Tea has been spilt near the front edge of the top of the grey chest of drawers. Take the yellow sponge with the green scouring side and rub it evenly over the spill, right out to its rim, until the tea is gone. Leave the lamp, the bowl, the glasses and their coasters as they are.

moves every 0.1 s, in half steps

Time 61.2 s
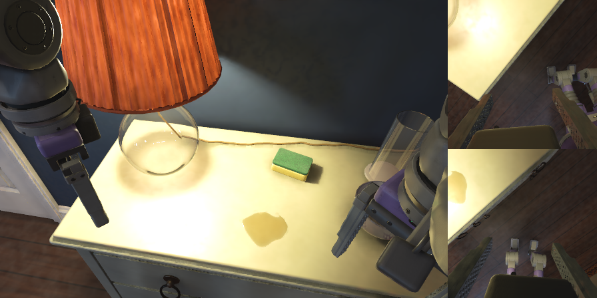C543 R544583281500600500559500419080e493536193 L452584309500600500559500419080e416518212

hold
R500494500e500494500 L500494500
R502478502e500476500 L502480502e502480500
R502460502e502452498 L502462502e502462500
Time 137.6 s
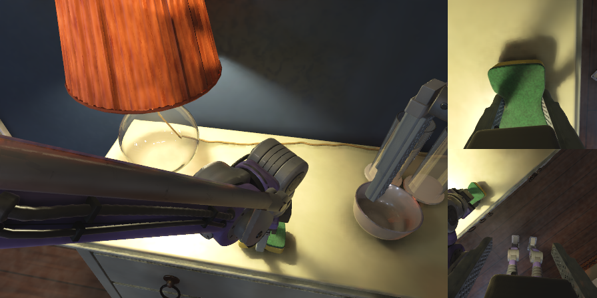C543 R544555282500600500559500419080e494507192 L521637325502599513484513402047e461516264

L502500453
L504502469
L505502495
L506500519
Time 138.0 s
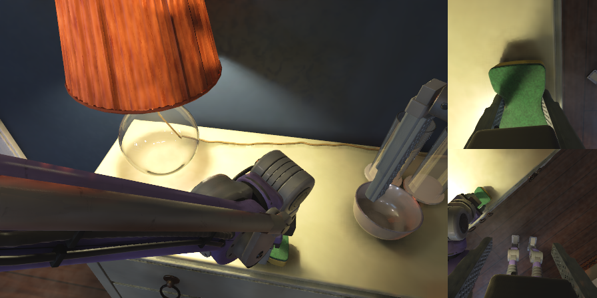C543 R544555282500600500559500419080e494507192 L521637320502599513484513402047e461515261

L511502543
L512502559
L512502567
L512502567
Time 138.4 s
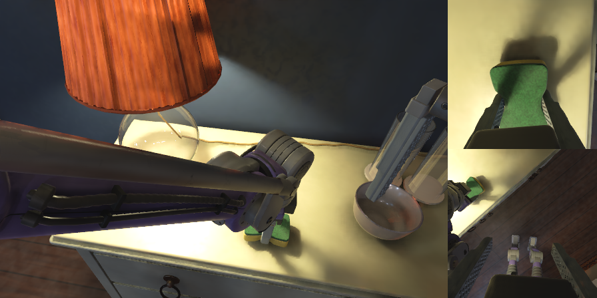C543 R544555282500600500559500419080e494507192 L524637331502599512484512402047e463519267

L513502565
L512502559
L510500547
L509500535
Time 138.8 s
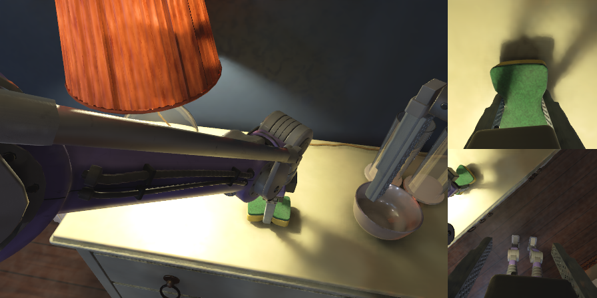C543 R544555282500600500559500419080e494507192 L526637343502599512484512402047e465524272

L506502519
hold
hold
L501494506
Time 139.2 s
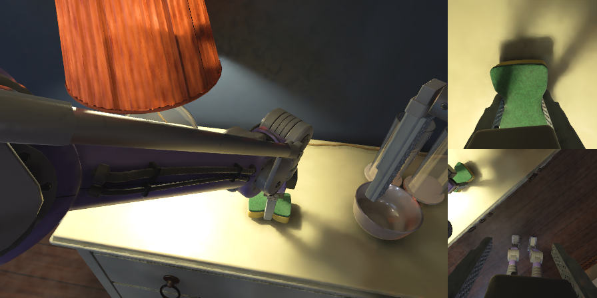C543 R544555282500600500559500419080e494507192 L527637345502599512484512402047e465526274

L504486509
L507480513
L509478516500502500500
L513476522500506500500
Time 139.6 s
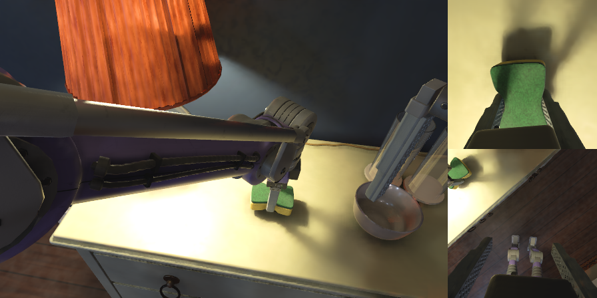C543 R544555282500600500559500419080e494507192 L528633349502599512483512402047e465526274

L515476525500508500500
L519482533502512500500
L522488538502514500500
L523492542500516500500
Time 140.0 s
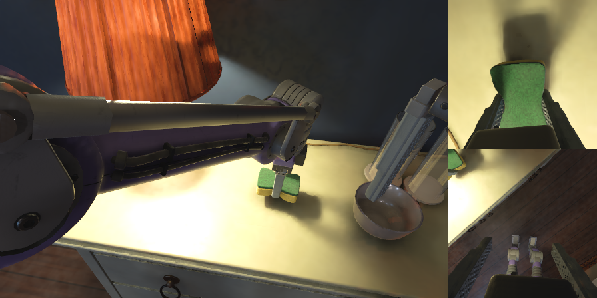C543 R544555282500600500559500419080e494507192 L532629355503599512475513404047e466529276

L523496542500516500500
L521502541502514500500
L520504539502512500500
L520506537500512500500
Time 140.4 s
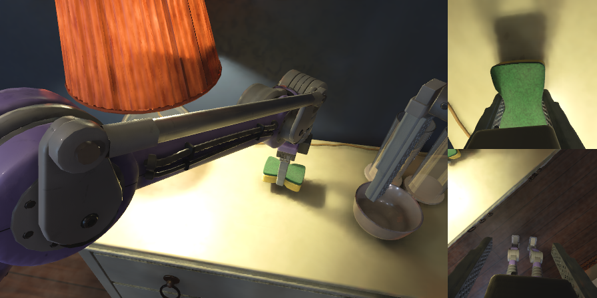C543 R544555282500600500559500419080e494507192 L537629365504599512464513407047e469537282

L519508535500512500500
L519510531502510500500
L516510527502510498500
L513508524500508498500
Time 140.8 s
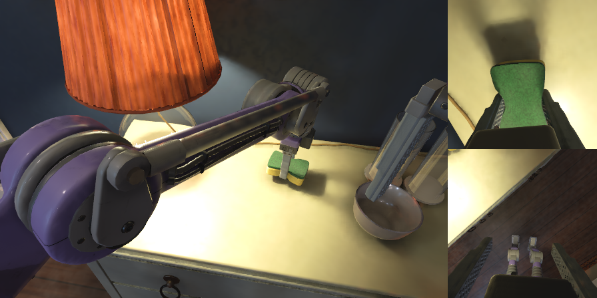C543 R544555282500600500559500419080e494507192 L540631371505599512458513410047e472547286

L510506518500506500500
hold
hold
L500500500
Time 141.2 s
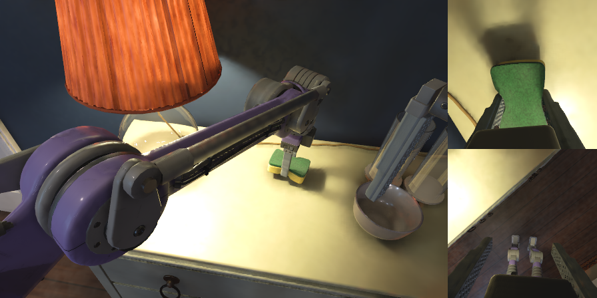C543 R544555282500600500559500419080e494507192 L542632373505599512455513411047e472551288

hold
hold
L500504502
L500510502
